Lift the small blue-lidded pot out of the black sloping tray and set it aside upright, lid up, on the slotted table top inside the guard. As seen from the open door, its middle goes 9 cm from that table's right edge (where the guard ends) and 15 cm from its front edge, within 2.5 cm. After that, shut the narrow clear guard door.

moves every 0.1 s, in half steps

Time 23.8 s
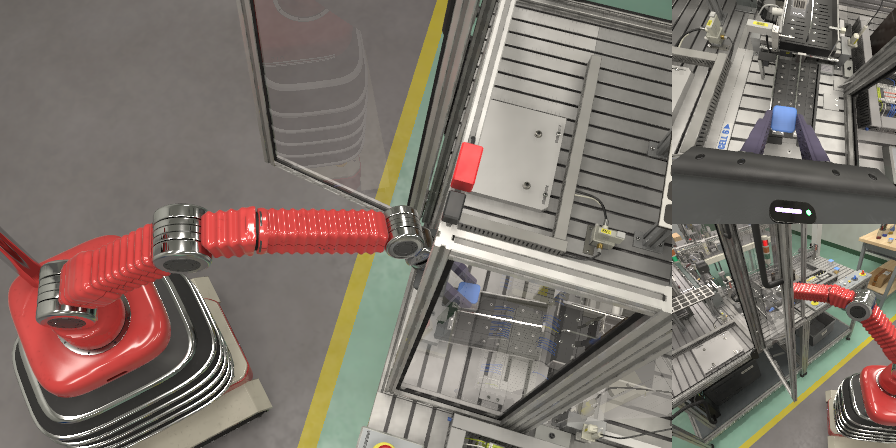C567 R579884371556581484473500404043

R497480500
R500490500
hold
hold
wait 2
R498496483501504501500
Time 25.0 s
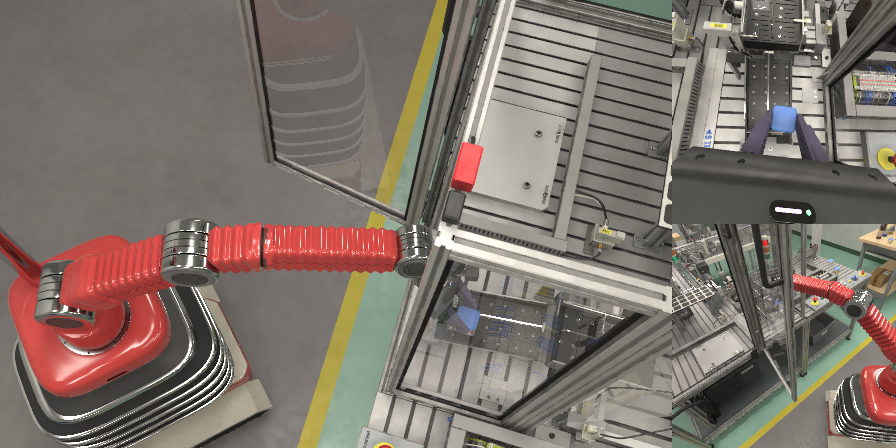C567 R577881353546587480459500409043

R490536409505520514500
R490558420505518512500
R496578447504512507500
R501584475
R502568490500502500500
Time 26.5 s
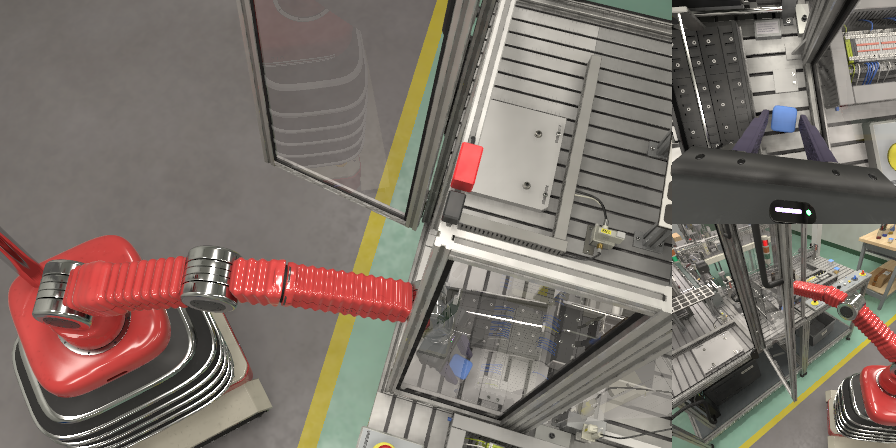C567 R576906336535591479448500415056

R496482501
R490464504500500500460
R478438514500500500460
R465426527500500500460
R443438541500500500461
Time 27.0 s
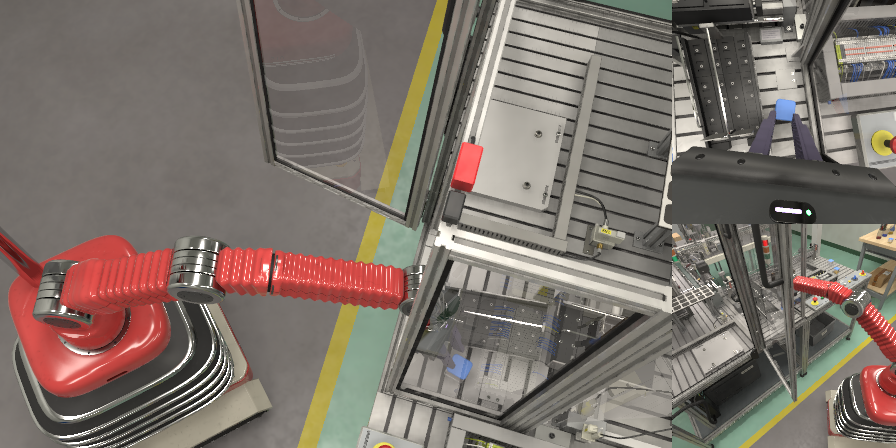C567 R570894340535591479447500415025

R424464553501500501500
R415478564
R412486566501500504500
R413488571
R414486569
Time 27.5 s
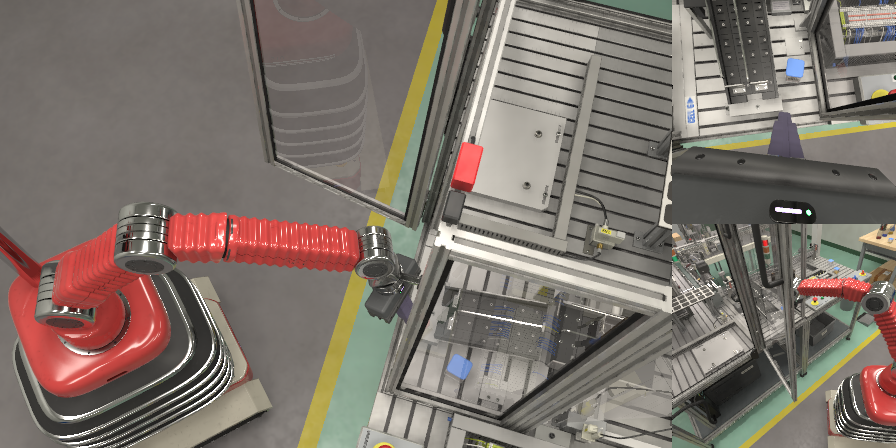C567 R547889358534592479448500415000

R416484571503500503500
R417486570
R416492571501500504500
R413494571501500504500
R412492569
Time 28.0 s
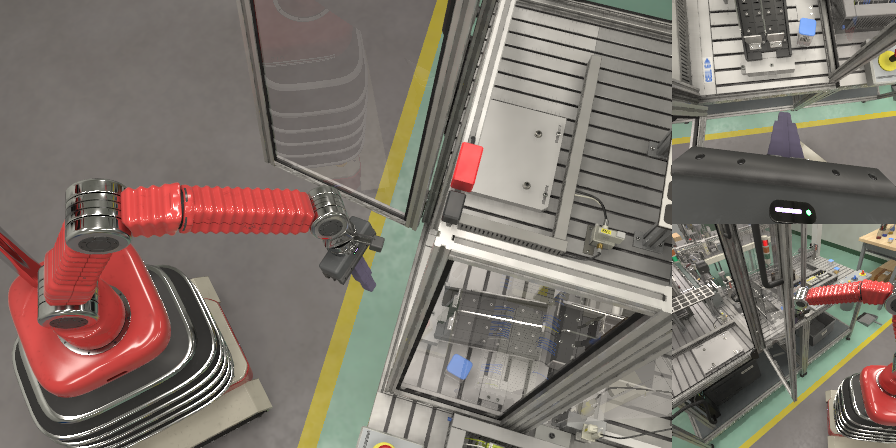C567 R524887377533592480448500415000

R413488568503502503500
R417488567503502506500
R419488568
R416490568
R414490569503500503500
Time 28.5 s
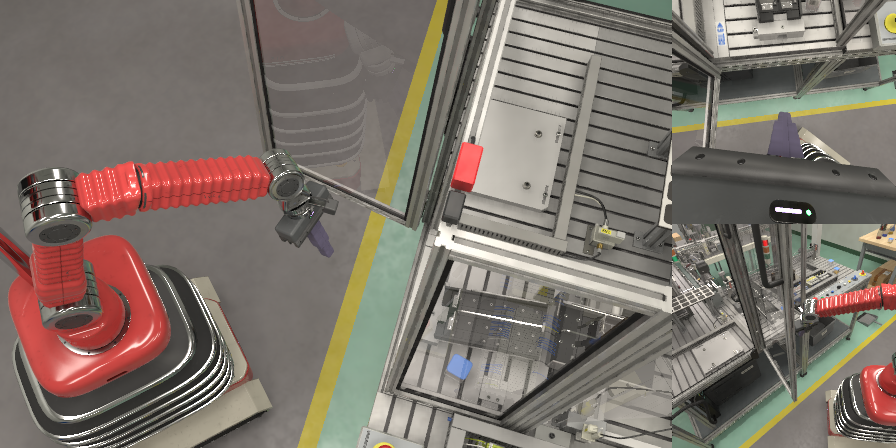C567 R504885394531593480447500415000

R417492567
R420494567503500503500
R420492567
R417488567501500504500
R415490567503500506500
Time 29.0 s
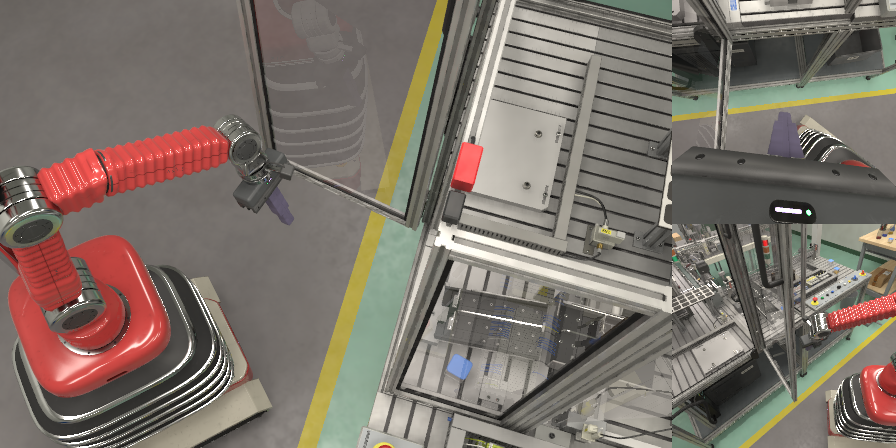C567 R482884412530594481447500415000

R413494568
R414490572
R415488579503500503500
R417488581
R418490579501500504500
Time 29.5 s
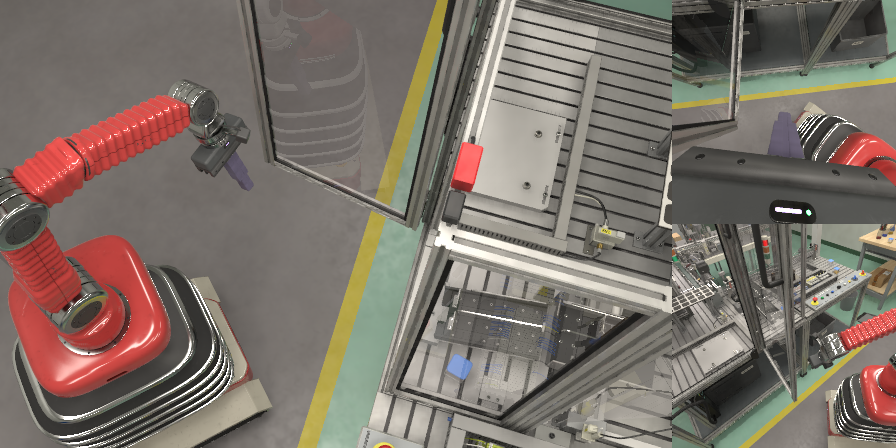C567 R459882432529594482447500415000

R431494587501502504500
R447498596503504503500
R474498602503504503500
R496494606503506503500
R519494604501508501500
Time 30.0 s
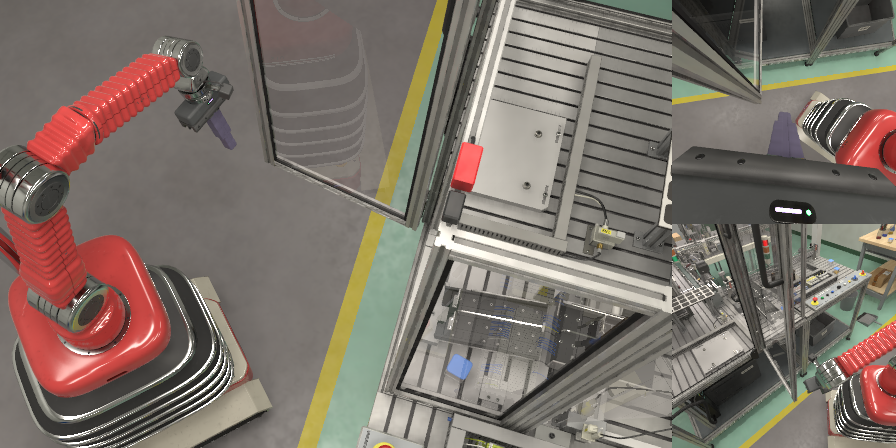C567 R448881458526595482444500417000

R533496599500508500500
R543500596500508500500
R548502589500510497500
R554502562495512491500
R559500533489516485500
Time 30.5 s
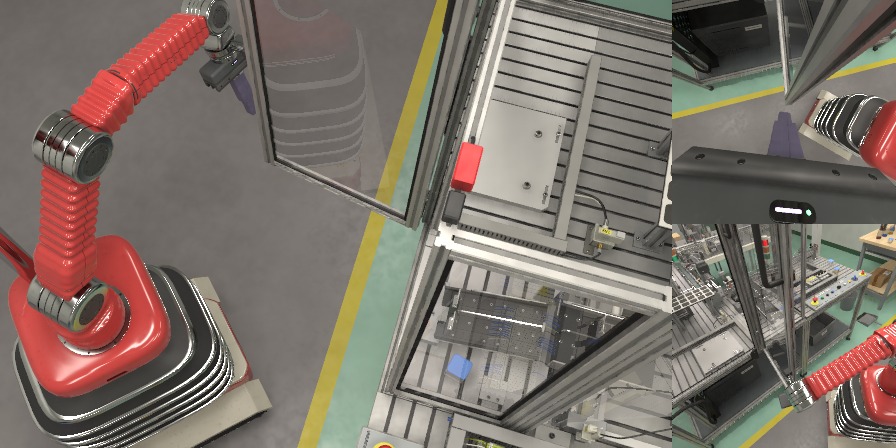C567 R461882482527593475435499424000

R561498502485520481500
R556496479484520479500
R542496475487516482500
R528496483491510490500
R513496491495504494500
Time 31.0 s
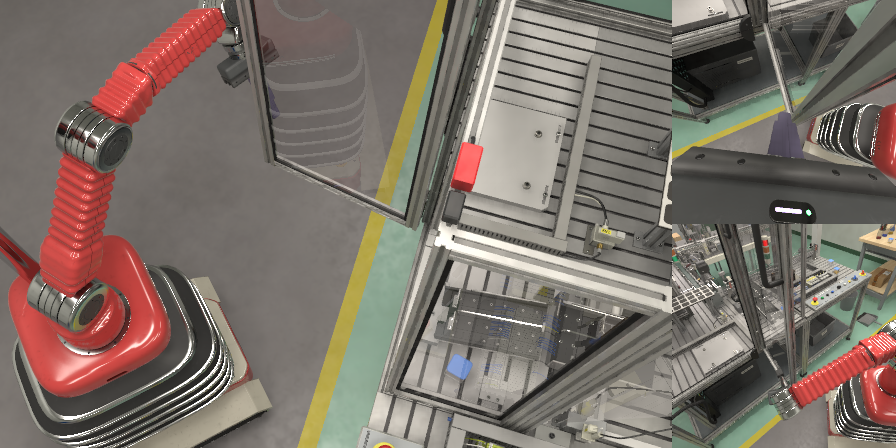C567 R473882478534585460425500434000

hold
hold
R500496500500500500500
hold
R499496499
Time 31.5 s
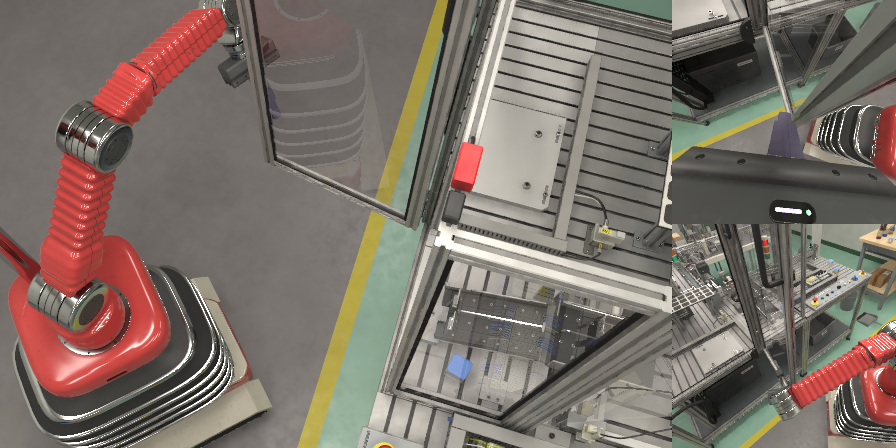C567 R473882478535585460425500434000

R494498487
R487498474
R479494459500504500500
R472492445500510500500
R464490419500516500500
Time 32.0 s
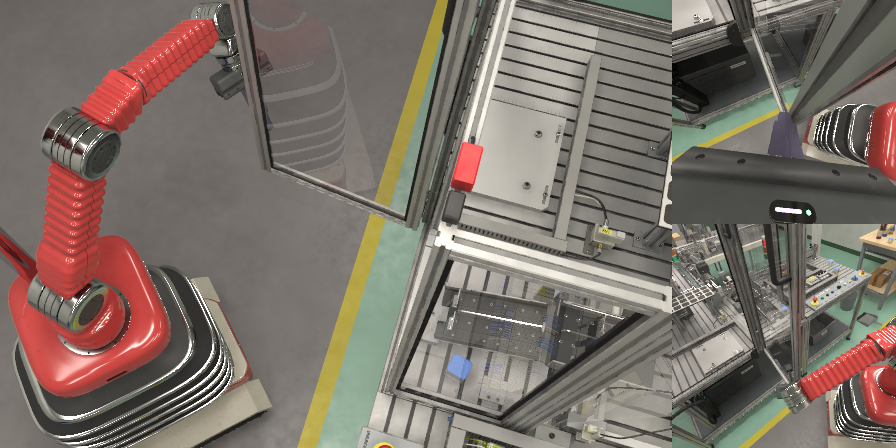C567 R468881467533585459422501438000

R463492396499520501500
R469496385499522501500
R477500388499524501500
R481498393499522501500
R484496393500520500500
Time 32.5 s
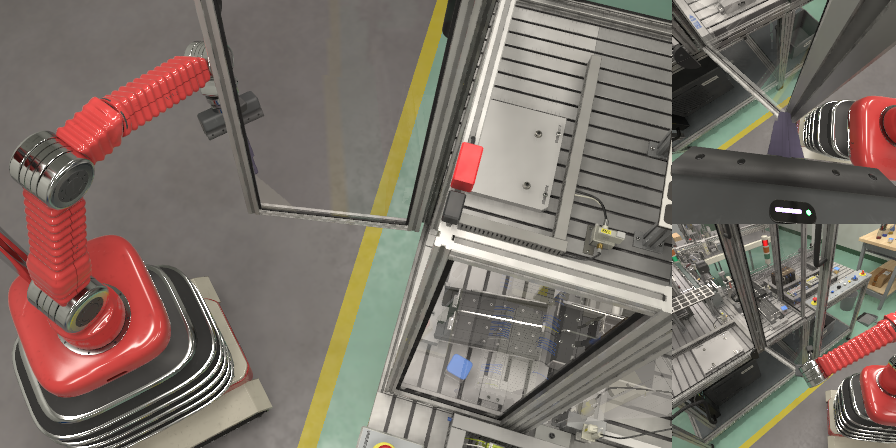C567 R461881438524585453411500454000

R489492389500514500500
R494492386499508501500
R503492387499502501500
R513494389499498501500
R521494389497494500500
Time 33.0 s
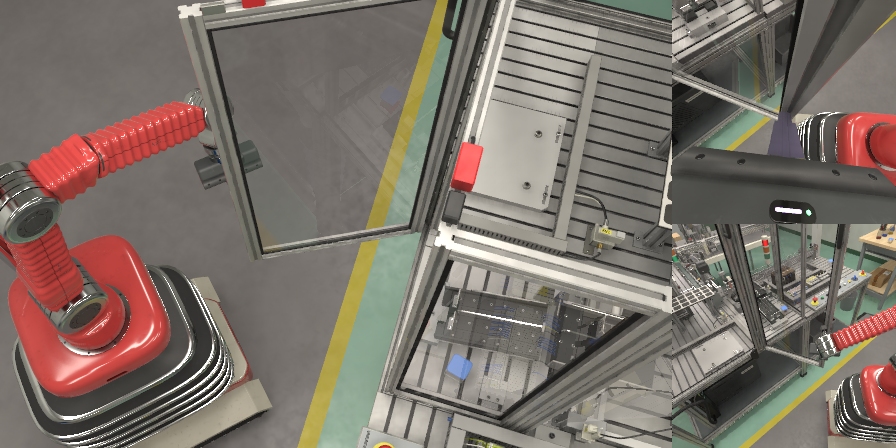C567 R461881411522585453409500458000

R527496392499494499500
R533496397499490499500
R539496397497486500500
R546498399497480500500
R556500401499474499500
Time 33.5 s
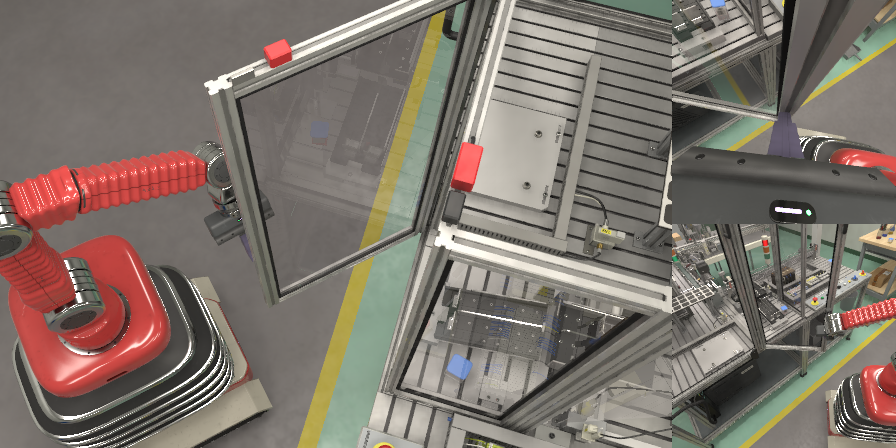C567 R471881379528585456416500446000

R563498405499472499500
R565494408499472499500
R572492410499472499500
R578494413499472499500
R582496421499472499500
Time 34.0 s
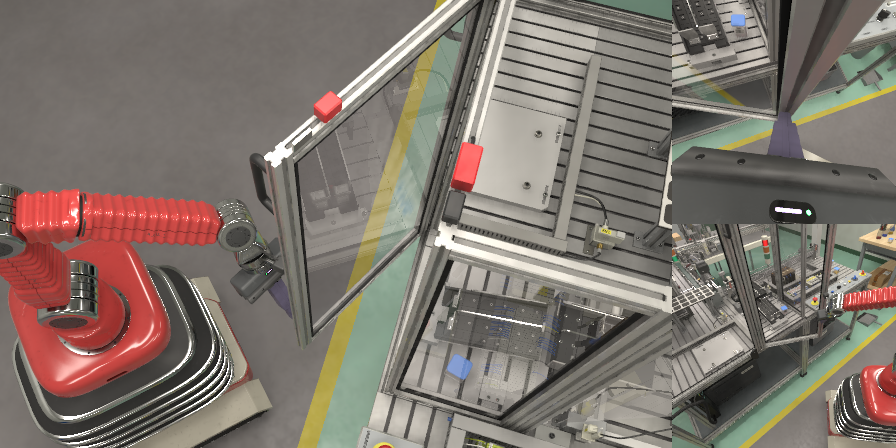C567 R490881355538586465433500426000

R580496425497472497500
R580496436497474497500
R580496449499478499500
R574496457499480499500
R566498462499482499500
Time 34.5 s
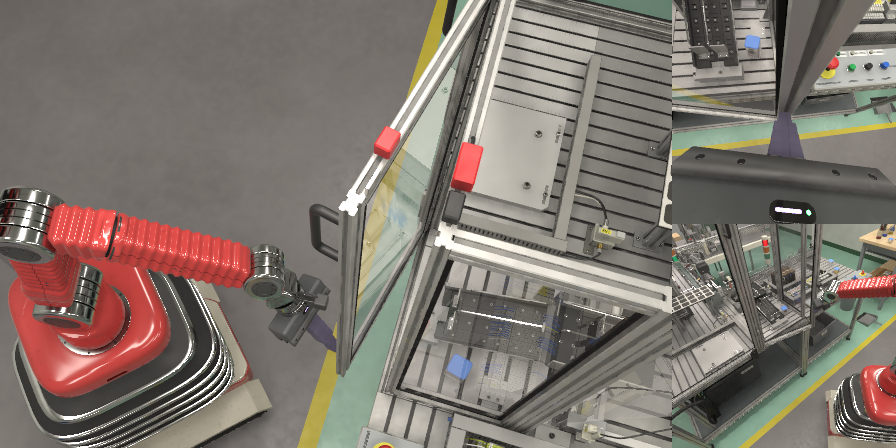C567 R508881341545585473449500414000

R557498470499486499500
R552496477499488499500
R545494481499490499500
R539496484500492497500
R532496487
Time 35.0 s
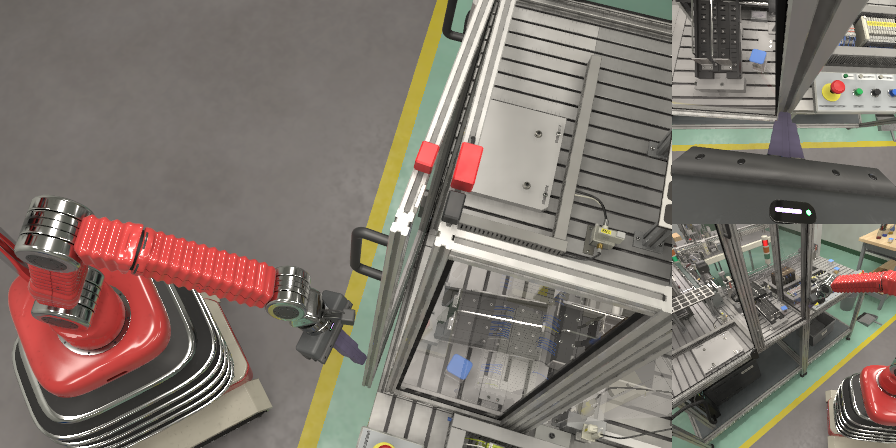C567 R522881334548585478458500409000

R527496489500496500500
R523496493500496500500
R522496494
R519496494499498499500
R514496495500498500540
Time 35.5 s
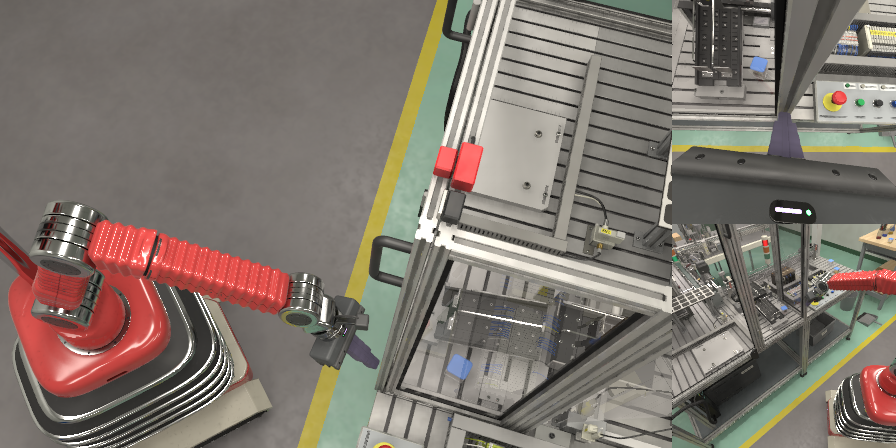C567 R528881332549585479461500408000

R496494501500498500540
R478490509500500500540
R452482519500500500540
R429478529500500500540
R418472534500500500540
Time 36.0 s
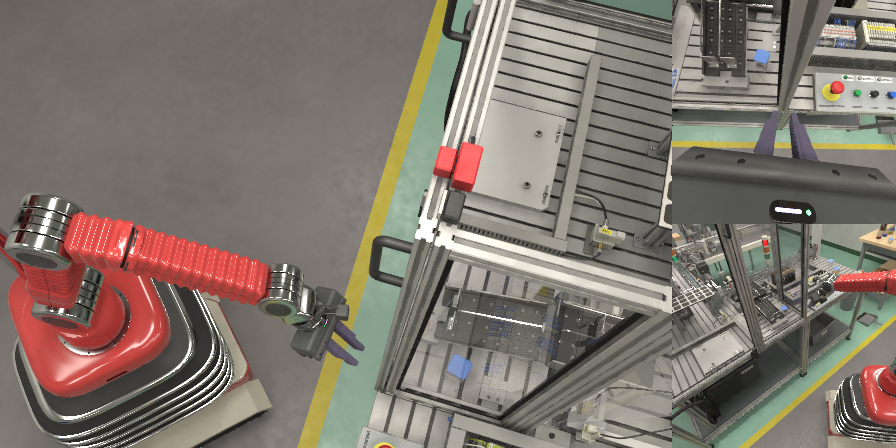C567 R519878336549585479461500408021

R416472533500500500540
R432480524500500500540
R457490515501500501540
R480496507501500501540
R493498501501500501540
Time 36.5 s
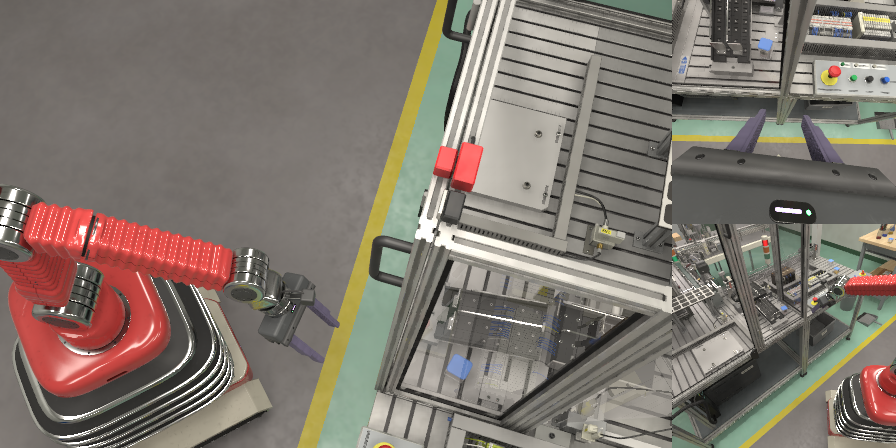C567 R504874342549584480461500408071

R500496500500500503540
R500496500499500501540
R500496500500500500540
R500498500500500500534
hold
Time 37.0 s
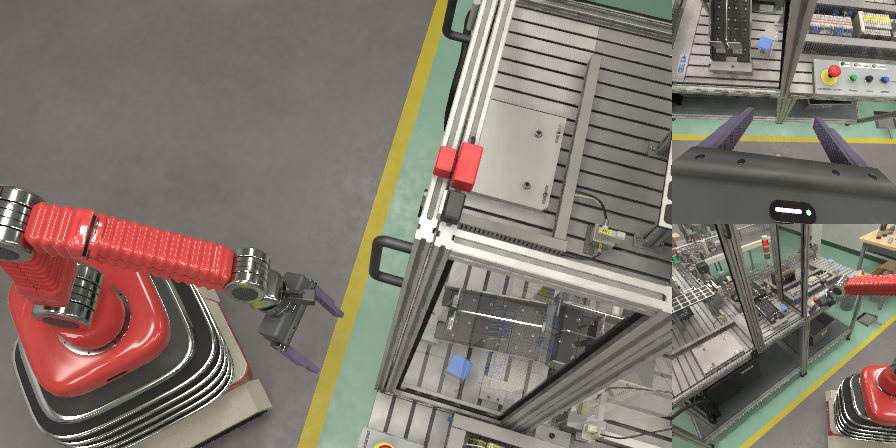C567 R504875342549585479461500408116

hold
hold
hold
hold
hold
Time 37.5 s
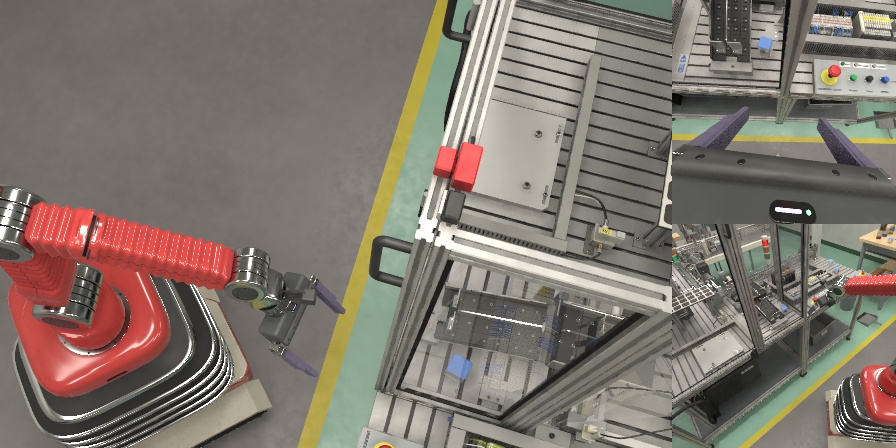C567 R504875342549585479461500408127

hold
hold
hold
hold
hold
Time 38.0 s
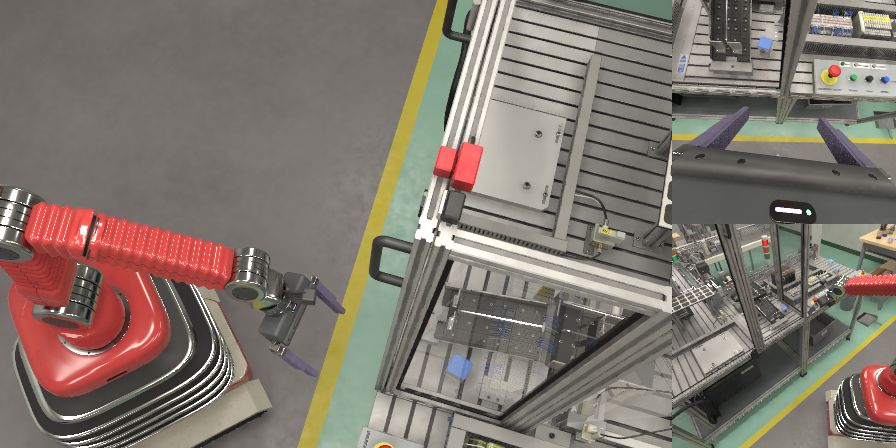C567 R504875342549585479461500408127

done
